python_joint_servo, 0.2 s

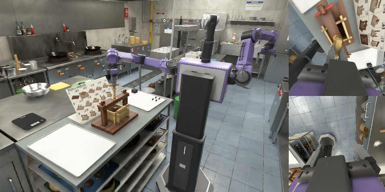R joints 153 -7 -29 77 49 -100 4, 528 -363 458, 0 0 -100, 0 -100 0, 94. L joints 129 86 -143 92 135 -132 13, -266 567 329, 0 0 -100, 58 81 0, 17. Torso joints 838. Base. Camera -1225 -269 805, 78 46 -42, 52 -86 2
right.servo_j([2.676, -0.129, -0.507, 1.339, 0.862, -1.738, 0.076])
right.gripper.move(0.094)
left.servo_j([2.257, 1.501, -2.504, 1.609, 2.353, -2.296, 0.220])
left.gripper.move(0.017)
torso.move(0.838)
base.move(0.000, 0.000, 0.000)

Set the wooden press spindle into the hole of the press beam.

right.servo_j([2.676, -0.128, -0.507, 1.337, 0.862, -1.742, 0.078])
left.servo_j([2.179, 1.502, -2.420, 1.615, 2.348, -2.280, 0.208])
left.gripper.move(0.000)
torso.move(0.837)
